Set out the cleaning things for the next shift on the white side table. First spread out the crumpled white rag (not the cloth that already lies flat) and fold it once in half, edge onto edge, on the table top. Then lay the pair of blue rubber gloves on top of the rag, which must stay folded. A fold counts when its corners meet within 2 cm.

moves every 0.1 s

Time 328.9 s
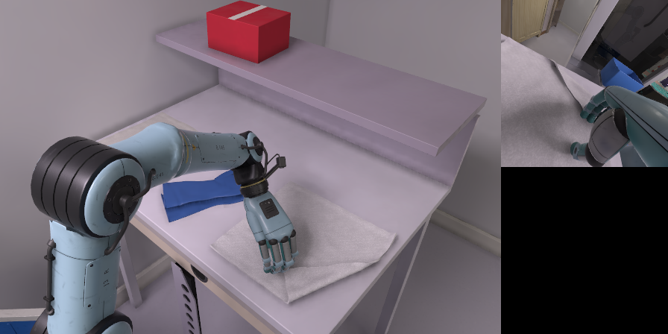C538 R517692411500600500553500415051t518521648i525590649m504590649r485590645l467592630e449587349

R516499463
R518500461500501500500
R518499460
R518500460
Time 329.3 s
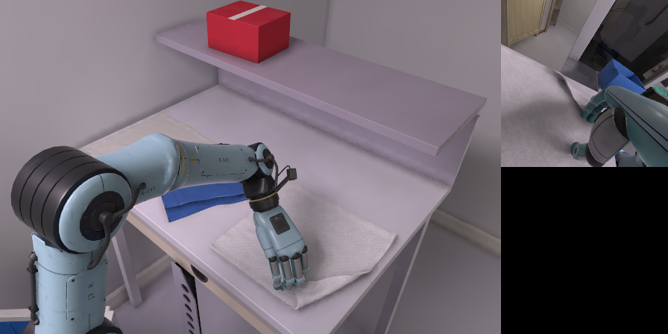C538 R522691399499600501553501415051t518521648i525590649m504590649r485590645l467592630e446586343

R518499459
R519499459
R518497459
R517492463
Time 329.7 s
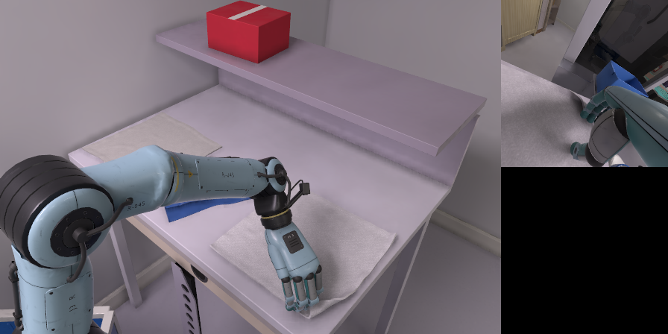C538 R527691386499600501552501415051t518521648i525590649m504590649r485590645l467592630e441586338

R512480473
R507470485
R503473494
hold
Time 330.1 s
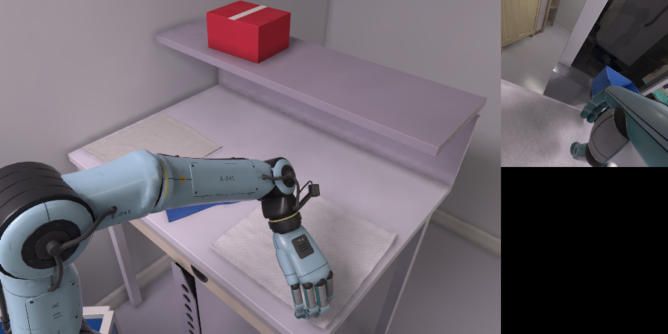C538 R530684379500600501552501415051t518521648i525590649m504590649r485590645l467592630e437586334

hold
hold
hold
hold
R497500502500492500500t500504500i500497500m500497500r500496500l500497500
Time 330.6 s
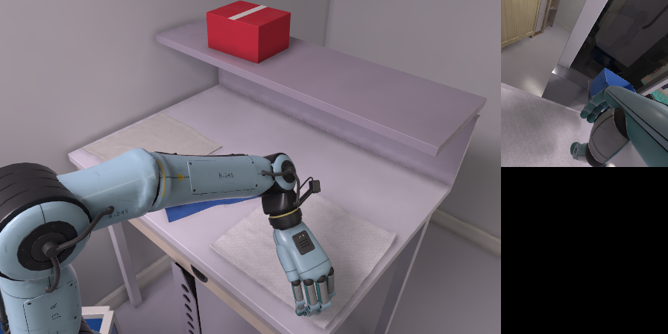C538 R531683379500600500552500415051t518521648i525590649m504590649r485590645l467592630e437586334

R494500504500485500500t500505500i500495500m500495500r500495500l500495500
R491499506500479499500
R491499507500476499500i500499500m501500500
R491499507500476499500t500507500i500497500m500499500
